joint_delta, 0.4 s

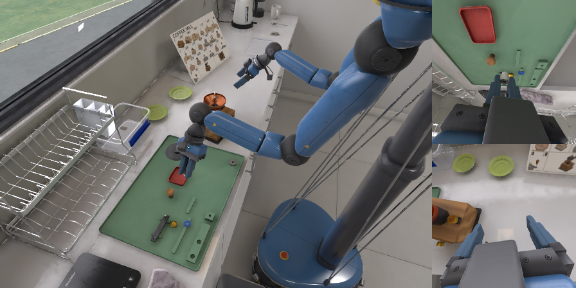R joints 6 8 95 19 -67 -29, 621 -206 1002, 61 23 -75, 36 -93 0, 94. L joints 11 11 94 -27 -98 -108, 496 401 985, 1 45 -89, -100 3 0, 18. Torso joints 822. Base. Camera 91 845 1737, 37 -59 -71, -84 -54 1

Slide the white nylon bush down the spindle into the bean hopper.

R500500500500500500500 L403516539501452471482
